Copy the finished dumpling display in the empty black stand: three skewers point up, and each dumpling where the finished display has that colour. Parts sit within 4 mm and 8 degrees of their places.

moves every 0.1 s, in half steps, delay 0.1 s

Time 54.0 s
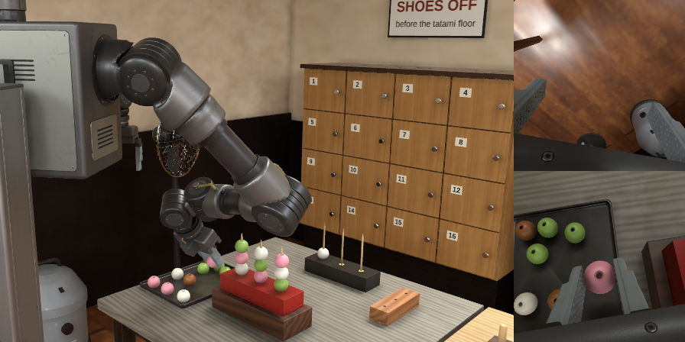C513 R472641604538580546577500437031e511582535 L393596671500600500401500514110e358564606

R577462585503492499500
R584458571503494499500
R597458559501494498500
R604466542500494500500
R613464535501494498500
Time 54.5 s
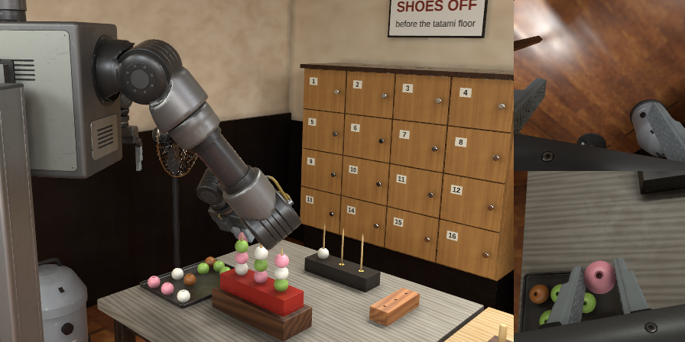C513 R495630625535580549582500442031e506587531 L393596671500600500401500514110e358564606

R615470518500494500500
R616470504500494500500
R615470497500494500500
R610470497500494500500e546452486
R603476510500494500500e535460498
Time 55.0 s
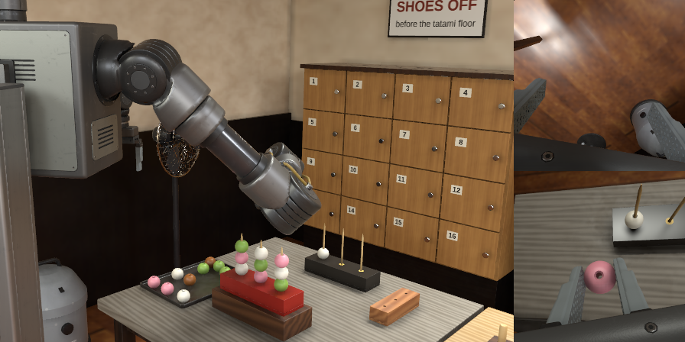C513 R522623629533580551584500446031e516578530 L393596671500600500401500514110e358564606

R594482519
R570492525
R543498521
R519500512
hold
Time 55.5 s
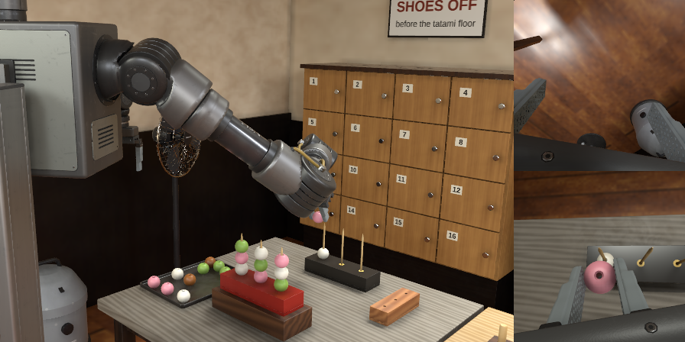C513 R542620633531580551586500449031e522571533 L394596671500600500401500514110e358564606

hold
hold
hold
R503502508
R508504518
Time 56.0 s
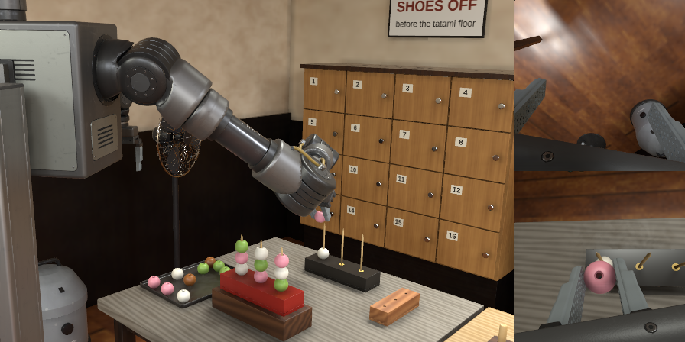C513 R543620633531580551586500449031e522571533 L393596671500600500401500514110e358564606

R516506530
R519508533
R515514527
R508518514
R500520504
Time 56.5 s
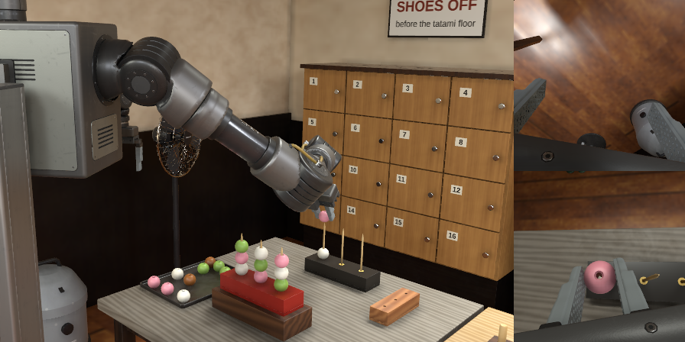C513 R547623640531580551586500448031e521570540 L393596671500600500401500514110e358564606

R497516501
R498510499
hold
R500500500
hold
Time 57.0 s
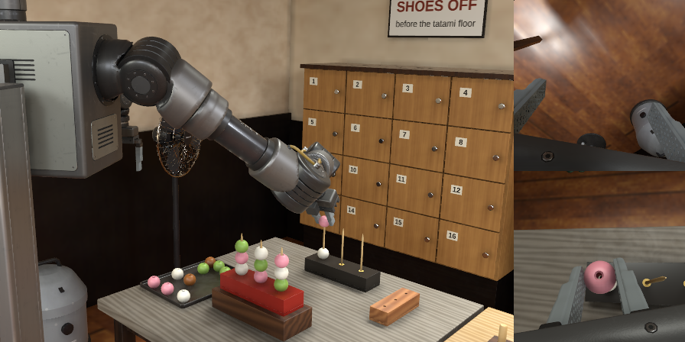C513 R547626640531580551586500449031e520571539 L393596671500600500401500514110e358564606

hold
R497512501
R497526501
R496546500
R496560499
R499564497
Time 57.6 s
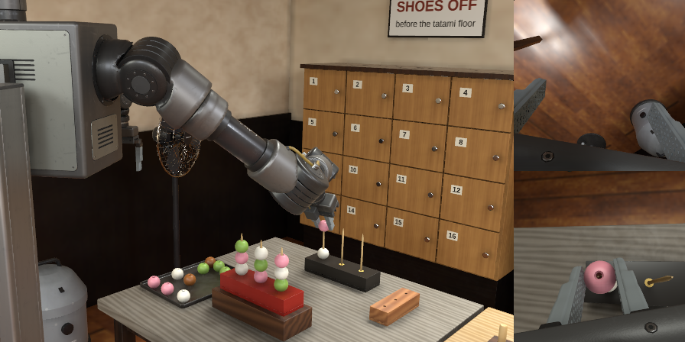C513 R546630641531580551586500449031e519572540 L393596671500600500401500514110e358564606

R501562496e480522503
R501542498
R499522497500500500515
R498506499500500500514
hold
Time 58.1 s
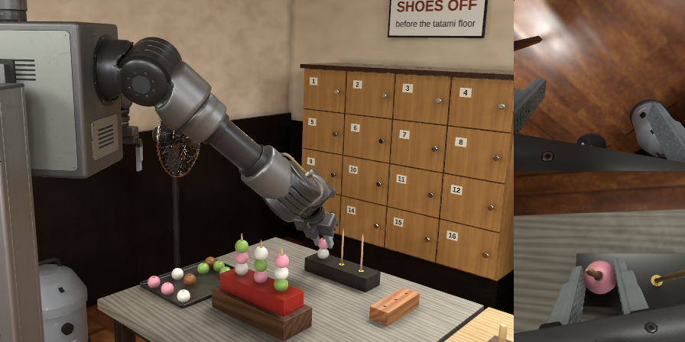C513 R547642640531580552586500449031e515576541 L394596671500600500401500514110e358564606

hold
hold
hold
hold
hold
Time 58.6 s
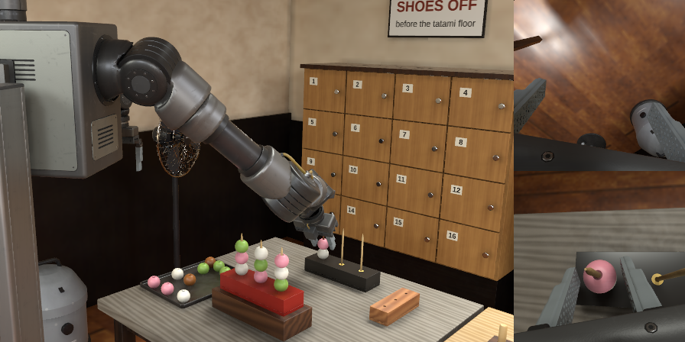C513 R546643640531580551586500449045e515576541 L393596671500600500401500514110e358564606

hold
hold
hold
R495492492
R487484482
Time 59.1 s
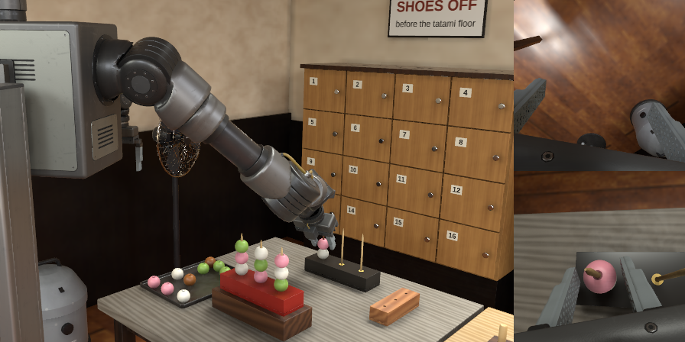C513 R546642640531580551586500448045e515576540 L393596671500600500401500514110e358564606

R475468465
R460458453
R431466457
R405484468
R388502485e471534480
